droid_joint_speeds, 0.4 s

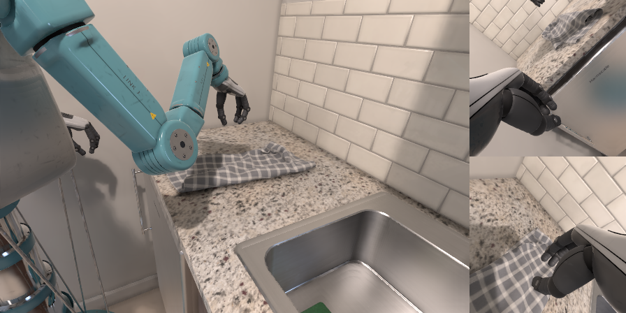R joints 16 27 3 115 5 -100 37, 452 -397 1073, 0 0 -100, 80 -60 0, 31, tips 16 26 124, 21 71 125, 4 72 125. L joints 2 27 -45 123 15 -56 6, 308 31 955, 12 -13 -98, -66 73 -18, 10, tips 15 -34 124, 21 -59 125, 4 -60 125. Torso joints 470. Camera -243 -619 1324, 85 25 -46, 30 -95 5

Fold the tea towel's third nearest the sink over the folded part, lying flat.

[-0.57, -0.18, -0.03, 0.61, -0.15, -0.20, 0.20, 0.64, -0.002, -0.021, 0.006, 0.000, 0.013, 0.005, -0.001, 0.004, 0.001, 0.00, 0.00, 0.00, 0.00, 0.00, 0.00, 0.00, 0.90, 0.000, 0.000, 0.000, 0.000, 0.000, 0.000, 0.000, 0.000, 0.000, 0.000]
